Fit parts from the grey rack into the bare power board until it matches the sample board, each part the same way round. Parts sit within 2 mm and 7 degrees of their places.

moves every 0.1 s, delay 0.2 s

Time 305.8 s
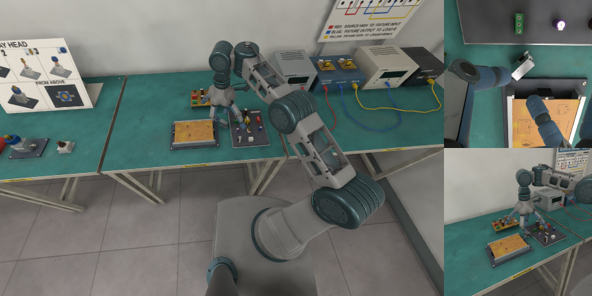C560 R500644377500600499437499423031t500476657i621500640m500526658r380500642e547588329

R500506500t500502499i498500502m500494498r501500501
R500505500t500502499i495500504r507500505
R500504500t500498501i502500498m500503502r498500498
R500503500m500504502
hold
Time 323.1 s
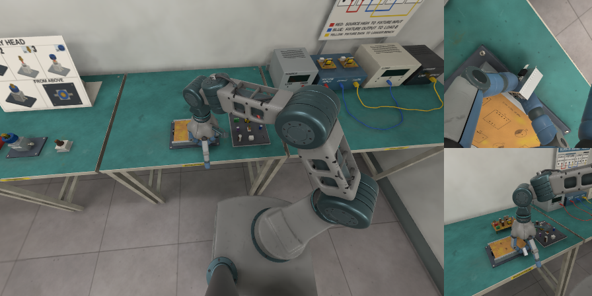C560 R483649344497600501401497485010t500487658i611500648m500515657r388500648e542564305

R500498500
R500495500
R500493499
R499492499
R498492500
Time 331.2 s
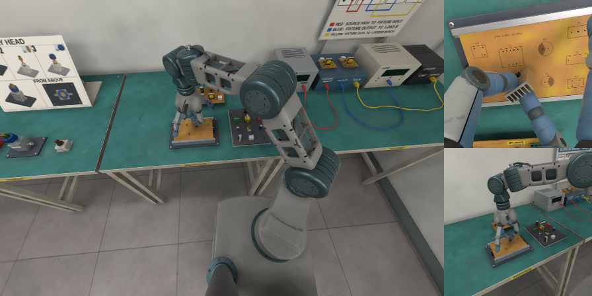C560 R473641367506600499439505579009t500487658i603500653m500514657r396500653e525565324

R502500506500517499500
R502500505500517499500
R501500505500517499500
R500500504501515499500
R501500503501513500500
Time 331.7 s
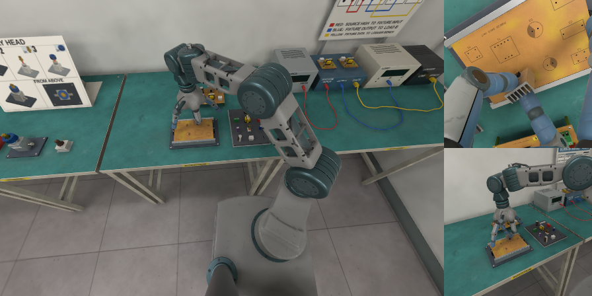C560 R474641370507600497468505595009t500487658i602500653m500514657r397500653e524567327

R501500502500509500500
R501501502500506500500
Ri501500500m500493497
R500502500500501500500t500503499i504500498m500495498r497500499
Ri506500497r495500497
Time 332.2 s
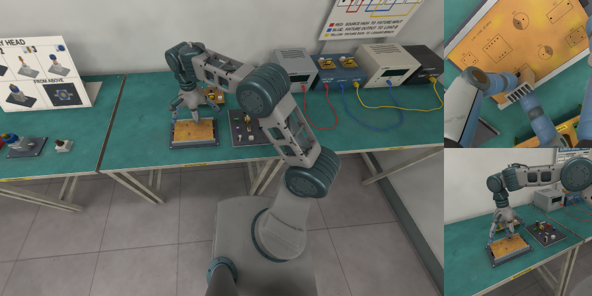C560 R474642371507600497486504599009t500487658i602500653m500514657r397500653e524568327

R500502500i506500496r494500497
Ri505500497r495500497
hold
hold
R500499501500500499500t500504498i502500499r498500499
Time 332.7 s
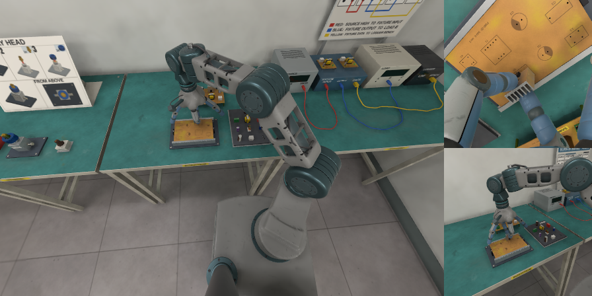C560 R474643371507600496486505599009t500486658i609500649m500515657r391500650e524568328

R500499501499500498500
R500500501499501498500
R500500501499501497500r498500498
R500500500499501497500r497500498
R499500500499500498500
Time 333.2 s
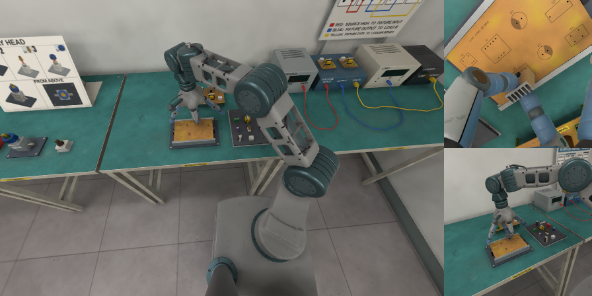C560 R474642372510599495487506599009t500487658i612500648m500515657r388500648e522569328

Rr501500500
R501500500500500499500r499500499
R500500500
Rr502500501
hold
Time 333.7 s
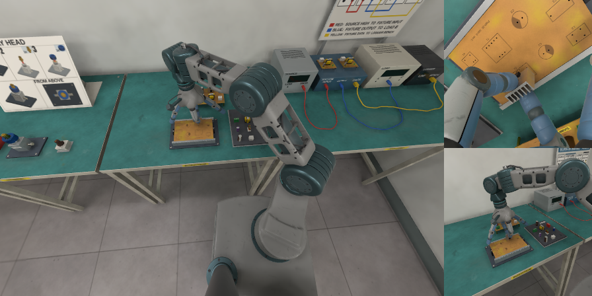C560 R474642372513599494487508599009t500487658i612500648m500515657r386500647e520569329

hold
R500500500501500501500
R500500500502500501500
R501500500
hold
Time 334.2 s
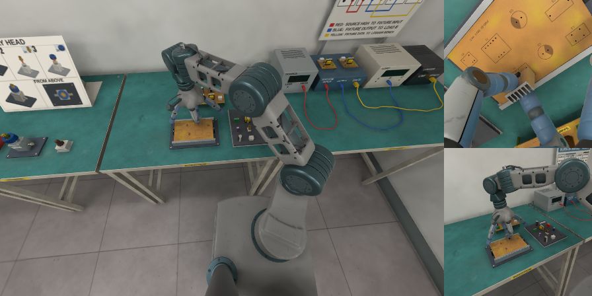C560 R474642372512599495487506599009t500487658i612500648m500515657r389500648e520568328

R500501500
R500501500
R500501500
R500501500
R500502500
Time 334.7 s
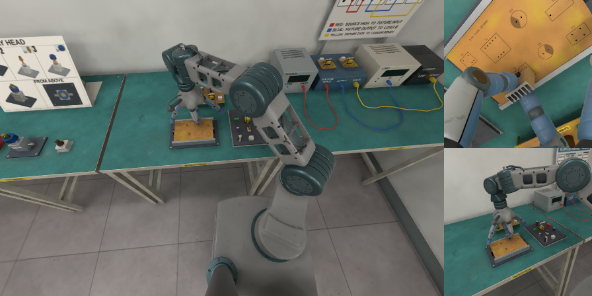C560 R474643372512599496487506599009t500487658i612500648m500515657r389500648e520568328

hold
R500501500
hold
R501501500
hold
R500501500
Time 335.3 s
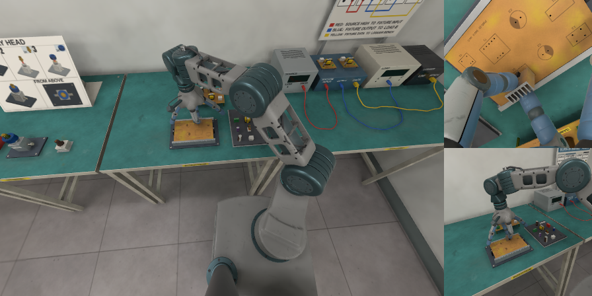C560 R474644372512599496487506599009t500487658i612500648m500515657r389500648e520569328

R500501500
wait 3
R500501500
hold
hold
R500502500
hold
Ri499500501m500493496r501500501
Rt500504498i497500502r502500502
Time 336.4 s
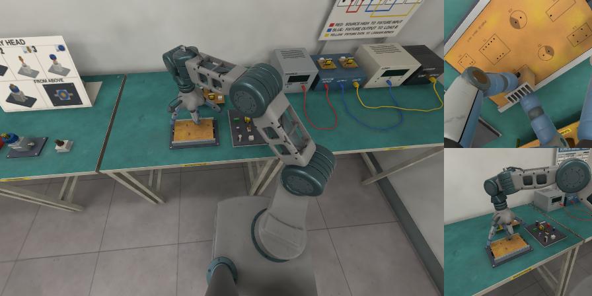C560 R474644372512599496487506599009t500487658i611500648m500515657r389500648e520569328

Rt500505498m500492496r504500503
Rr505500503
Ri497500502r503500502
Ri496500502r503500501
Rr503500501
hold
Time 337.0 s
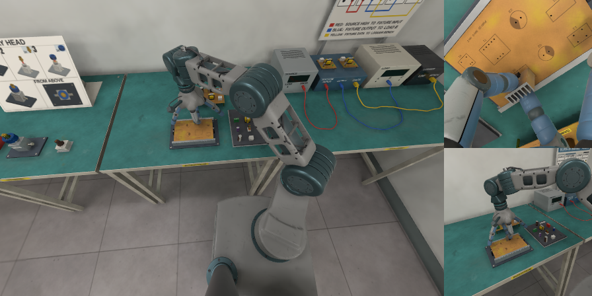C560 R474644372512599496487506599008t500487658i607500651m500515657r394500652e520569328

Ri497500502r503500501
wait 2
Rt500502499i500500499m500496498r499500500
Rt500501500i501500499m500501500
R500501501t500498500i502500499m500502500
R500500501t500496500m500504500
